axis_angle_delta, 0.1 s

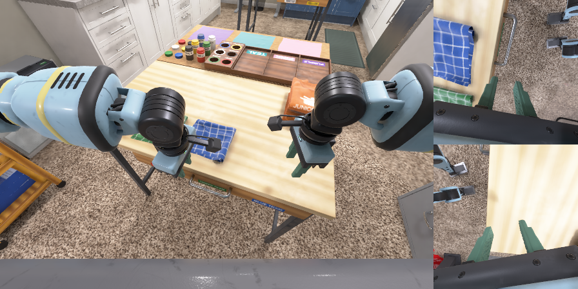R 437 -204 874, 0 0 -100, 100 0 0, 48. L 435 88 861, 11 0 -99, -93 35 -10, 30. Base. Head 0 53. Camera 199 0 1271, 61 0 -80, 0 -100 0

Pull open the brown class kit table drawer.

right position: 0.0 0.0 0.0
left position: -0.4 -1.2 -1.3; rotation: -0.45 -0.89 0.00 1.1
base: 0.0 0.0 0.0
